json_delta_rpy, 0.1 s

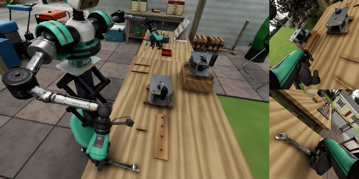R 516 -503 863, 0 0 -100, 23 -97 0, 1, tips 18 34 107, 19 57 108, 7 44 69, -10 41 61, -21 40 55. L 445 375 1023, 0 0 -100, -94 34 0, 21, tips 17 -22 107, 17 -72 108, 6 -44 74, -10 -40 66, -22 -39 59. Base. Camera 707 -695 1447, -29 73 -62, 91 41 5

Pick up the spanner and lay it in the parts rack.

{"right": {"position": {"x": -2.1, "y": -0.5, "z": -2.1}, "grip": 0.00}}
